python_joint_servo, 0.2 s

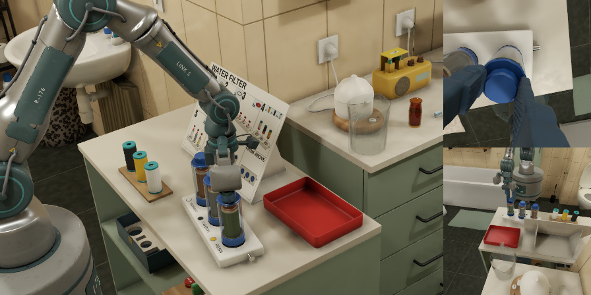R joints -14 31 115 0 35 -160, 505 113 962, -1 -1 -100, -11 -99 1, 37. Torso joints 245. Base. Camera 394 -1164 1838, 7 86 -50, 98 -14 -10
arm.servo_j([-0.236, 0.538, 2.002, -0.007, 0.609, -2.787])
arm.gripper.move(0.037)
torso.move(0.245)
base.move(0.000, 0.000, 0.000)

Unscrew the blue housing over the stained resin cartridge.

arm.servo_j([-0.234, 0.534, 1.999, 0.000, 0.606, -2.920])
arm.gripper.move(0.027)
